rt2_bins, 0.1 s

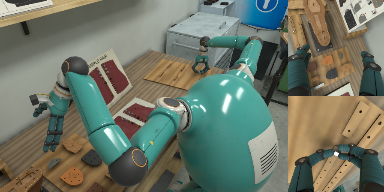R 481 -476 842, 1 0 -100, -56 -83 0, 8, tips 0 -13 129, 12 12 130, -12 12 130. L 244 625 1129, 20 54 -82, 98 -7 19, 126, tips 0 75 145, 12 -74 147, -12 -74 147. Base. Camera -338 676 1611, 64 -50 -58, -62 -79 0

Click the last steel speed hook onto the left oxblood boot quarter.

0 128 128 128 128 128 128 242 128 129 128 128 128 127 128 128 127 128 128 128 128 128 128 0 128 128 128 128 128 128 128 128 128 128 128 128
